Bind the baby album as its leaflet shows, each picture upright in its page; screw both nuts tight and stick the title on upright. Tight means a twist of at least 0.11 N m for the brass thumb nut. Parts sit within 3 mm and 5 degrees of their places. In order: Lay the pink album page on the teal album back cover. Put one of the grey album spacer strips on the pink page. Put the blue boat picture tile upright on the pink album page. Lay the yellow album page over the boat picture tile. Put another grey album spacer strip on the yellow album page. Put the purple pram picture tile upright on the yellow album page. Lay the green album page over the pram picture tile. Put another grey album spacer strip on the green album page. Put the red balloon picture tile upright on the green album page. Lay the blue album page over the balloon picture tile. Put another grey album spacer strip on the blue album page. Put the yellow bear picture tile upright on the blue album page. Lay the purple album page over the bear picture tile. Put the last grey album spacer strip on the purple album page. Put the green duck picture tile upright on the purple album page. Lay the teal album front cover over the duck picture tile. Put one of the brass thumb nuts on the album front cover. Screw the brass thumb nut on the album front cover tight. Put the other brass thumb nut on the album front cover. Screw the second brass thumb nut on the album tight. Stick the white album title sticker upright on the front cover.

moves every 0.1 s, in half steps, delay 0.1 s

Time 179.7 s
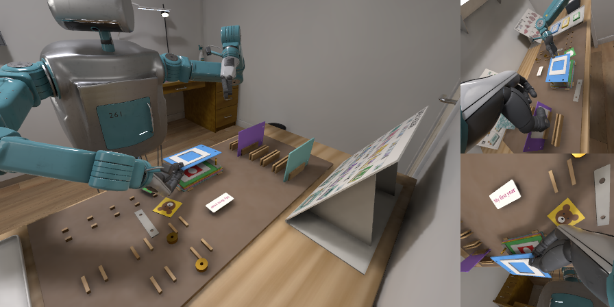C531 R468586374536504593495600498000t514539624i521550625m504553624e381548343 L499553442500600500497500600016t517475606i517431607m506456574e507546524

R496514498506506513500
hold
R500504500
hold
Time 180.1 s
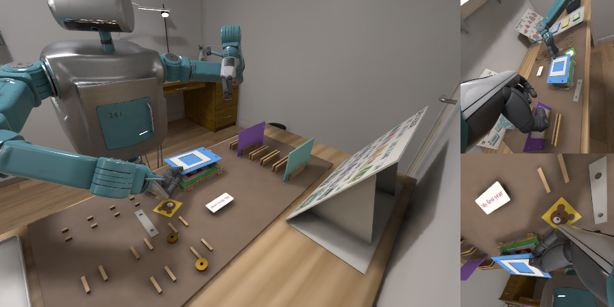C531 R468588374540504592486599502000t514539624i521550625m504553624e381549343 L500553442500600500497500600016t517475606i517431607m506456574e507546524

hold
R500502500499498503500
hold
R502502499499500503500
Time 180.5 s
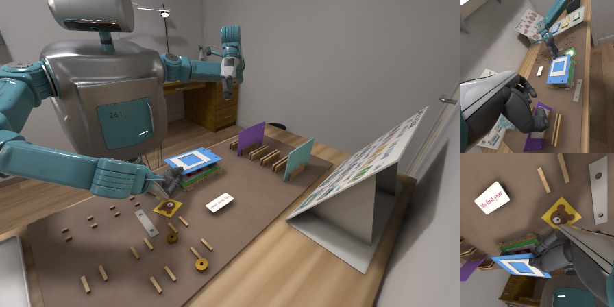C531 R468589374539504592486599502000t514539624i521550625m504553624e382549344 L499553442500600500497500600016t517475606i517431607m506456574e507546524

R502500499499500503500
R501500502t506522491
R500500504498500501500
R498500504498500501500
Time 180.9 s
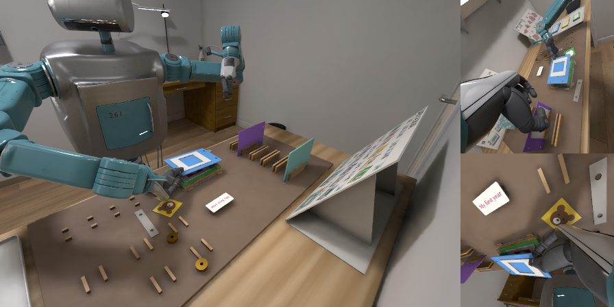C531 R468589374539505592484599501000t514539624i521550625m504553624e383548344 L500553442500600500497500600016t517475606i517431607m506456574e507546524

R497500499498500501500
R498500497498500501500
R500500496498500501500
R501500497499500503500
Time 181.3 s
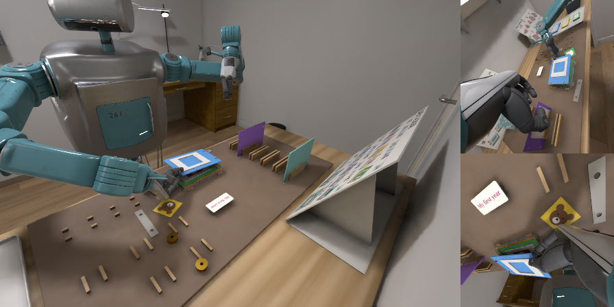C531 R468589374539507592483599500000t515539624i521550625m504553624e382548344 L500553442500600500497500600016t517475606i517431607m506456574e507546524

R503500501498500504500
R503498501494500506500
R502496503491500508500
R502496503491500508500
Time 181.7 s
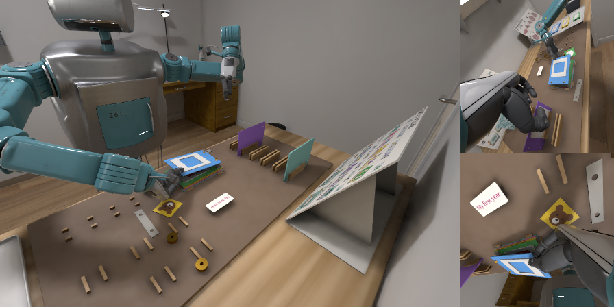C531 R468589374539510592480598498000t515539624i521550625m504553624e383547344 L500553442500600500497500600016t517475606i517431607m506456574e507546524

R501496502493500507500
R501498502496500505500
hold
hold
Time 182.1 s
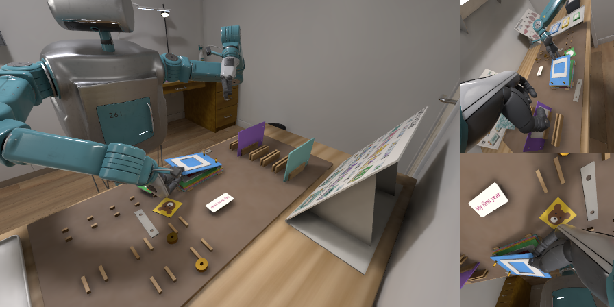C531 R468589374538517591475597492000t515539624i521550625m504553624e385544344 L500553442500600500497500600016t517475606i517431607m506456574e507546524

hold
Rt503511496i499490496m500498499
Rt500499500i500499500m500499500
Ri500501500m500501500
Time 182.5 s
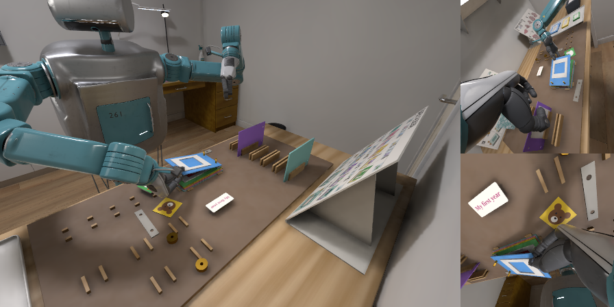C531 R469589374538517591475597492000t515539624i520550625m504553624e385544344 L500553442500600500497500600016t517475606i517431607m506456574e507546524

Rt500499500i500501500m500502500
Rt500499500i500505501m500503500
Rt501499500i500504500m500503500
Rt501496499i500508499m500504500
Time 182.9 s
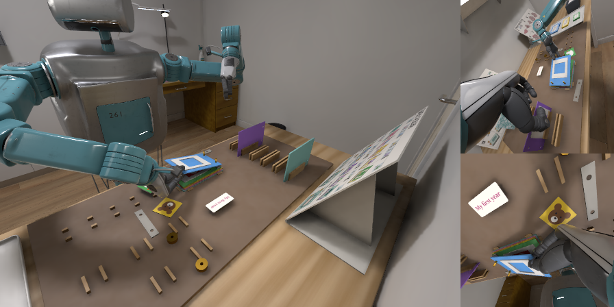C531 R469589374538517591475597492002t514536625i520551626m504556625e385544344 L500553442500600500497500600016t517475606i517431607m506456574e507546524

Rt501495499i501513499m500504500
Rt501497500
Rt500500501i501506500m500502501
R500502500498500504500i500500501
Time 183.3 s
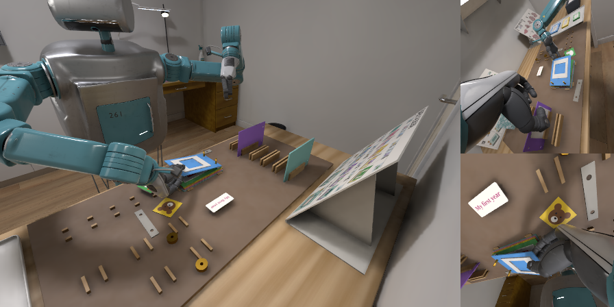C531 R469589374538517591475597492014t515532624i521562625m504560625e385544344 L500553442500600500497500600016t517475606i517431607m506456574e507546524

R500502500491500508500
R500502500483500515500t500501500i500498500
R499504503481500522500
R499504503477500524500
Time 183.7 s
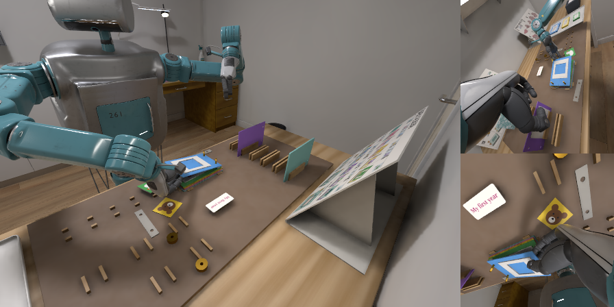C531 R468590374537525590469594486013t515533625i521561626m504561626e387542345 L500553442500600500497500600016t517475606i517431607m506456574e507546524

R500504500475500525500
R500504500477500524500
R497504499479500520500
R490502495483500515500
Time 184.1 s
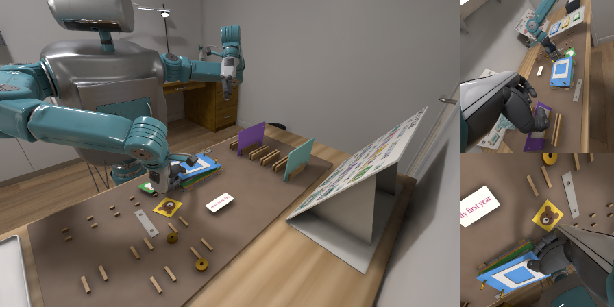C531 R468592374530548583452582470012t515533625i521560625m504561626e393536349 L500553442500600500497500600016t517475606i517431607m506456574e507546524

R480498487492500510500
R478480483
R479452482e482470490
R483436485e484460493
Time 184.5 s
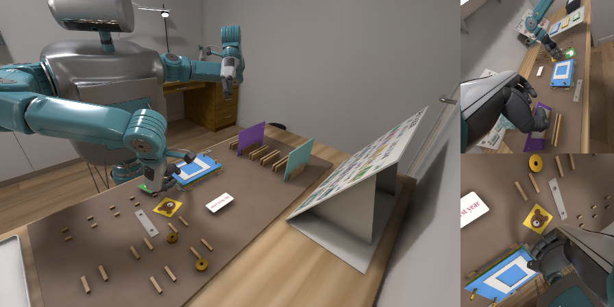C531 R464589371527554580447578465012t515533625i521560625m504561626e393532349 L500553442500600500497500600016t517475606i517431607m506456574e507546524

R488442489
R493462493500498500500
R498482497
hold
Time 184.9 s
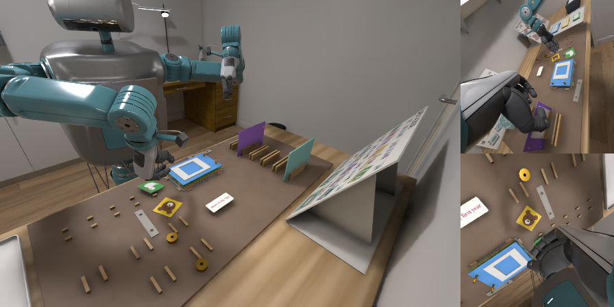C531 R462578369526554580448578465012t515533625i521560625m504561626e390526348 L499553442500600500497500600016t517475606i517431607m506456574e507546524

hold
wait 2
L499504498502504499500
L497510495503514498500
L492518491508524497500e505500485
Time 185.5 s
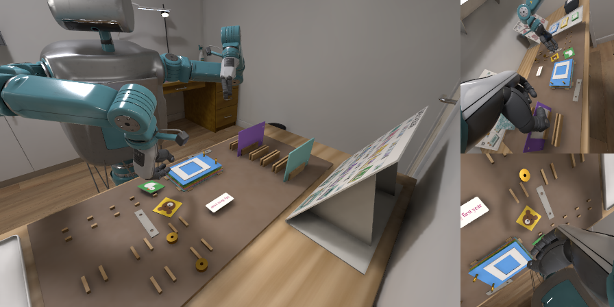C531 R462578369526554580448578465012t515533625i521560625m504561626e390526348 L499553442501600501500499600016t517475606i517431607m506456574e507546524

L489526486510532496500e507498477
L486532485510542494500e508502471
L484538482512552493500e510504463
L480542479513560494500e510502456
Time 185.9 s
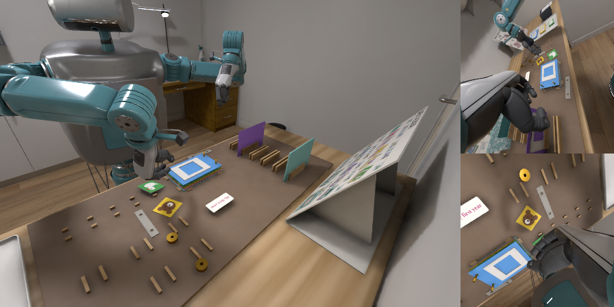C531 R462578369526554580448578465012t515533625i521560625m504561626e390526348 L497559439505600507526492596016t517475606i517431607m506456574e509547519

L476544477513568494500e510500449
L473548476512574493500e510498444
L472550475510580494500e508496441
L472550475508584497500e506494437
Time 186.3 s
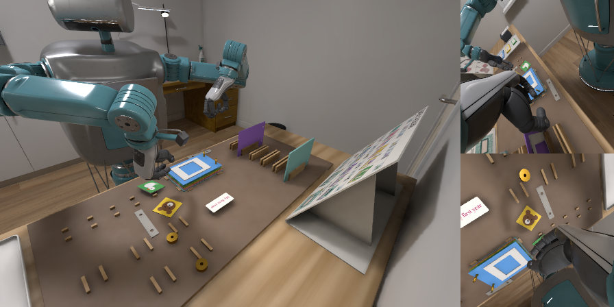C531 R462578369526554580448578465012t515533625i521560625m504561626e390526348 L492569434515598511570481569016t517475606i517431607m506456574e511547509

L472548478507586500500e503490437
L473550479506586501500e501486438
L474548481505586504500e498482437
L476546484504582507500e495482439
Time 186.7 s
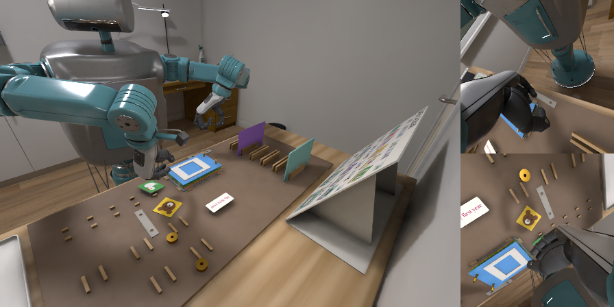C531 R462578369526554580448578465012t515533625i521560625m504561626e390526348 L487580429520598505597480513016t517475606i517431607m506456574e512545495

L478542488504578510500e493480443
L483538492505572511500e491478449
L487534494505564511500e490478450
L491528496505558511500e490478457
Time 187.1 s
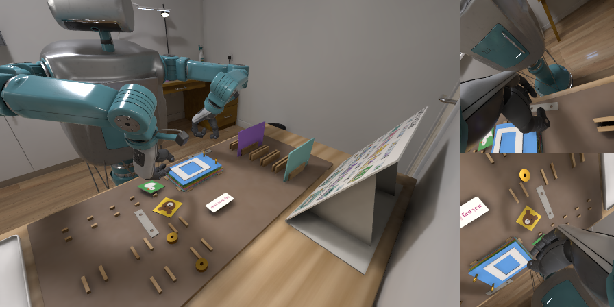C531 R462578369526554580448578465012t515533625i521560625m504561626e390526348 L482589426513599499590487458016t517475606i517431607m506456574e511541483

L494524499504550514500e490480461
L497520499503542512500e490482469
L500516500504532510500e490484473
L500510500504524507500e492488479
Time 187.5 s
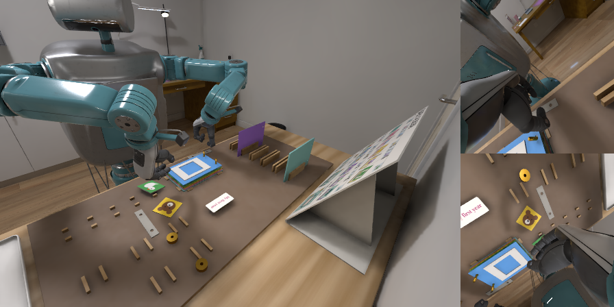C531 R462578369526554580448578465012t515533625i521560625m504561626e390526348 L481594426504600499570496429016t517475606i517431607m506456574e509536474

L500508500503518505500e495492489
L500504500e498494497
hold
hold
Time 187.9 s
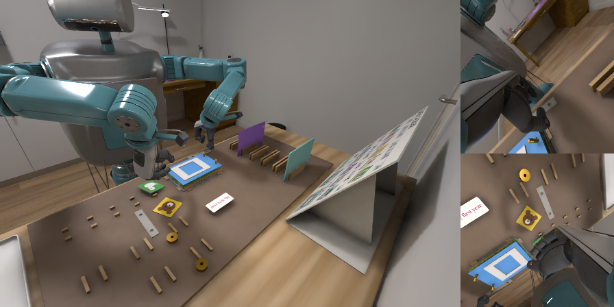C531 R462578369526554580448578465012t515533625i521560625m504561626e390526348 L481595426500600500563500422016t517475606i517431607m506456574e507535471

hold
L500504500
L498516501500502500500
L498530501
